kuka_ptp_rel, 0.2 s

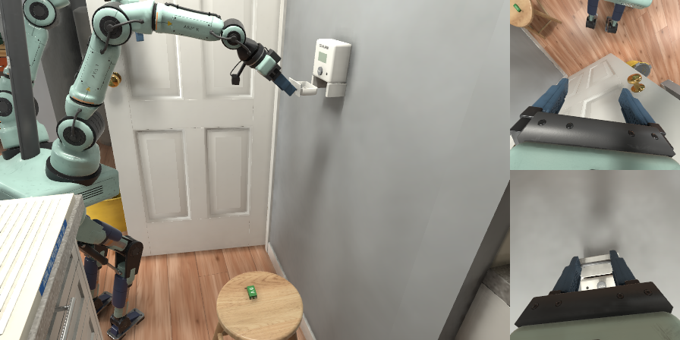R joints 54 -1 4 80 5 32 -14, 306 -660 1119, 54 -52 -67, 70 72 0, 54. L joints -62 28 -23 48 -11 113 36, 297 -21 1210, 0 0 -100, 0 100 0, 94. Torso joints 280. Camera -623 -1067 1368, 78 42 -47, 49 -87 3

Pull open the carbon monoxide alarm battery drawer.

R: PTP_REL {A1 0.00, A2 -0.09, A3 -0.01, A4 0.12, A5 0.03, A6 -0.04, A7 -0.02}
R: GRIP(46.1)
L: PTP_REL {A1 -0.02, A2 -0.04, A3 0.00, A4 0.06, A5 -0.01, A6 -0.02, A7 0.01}
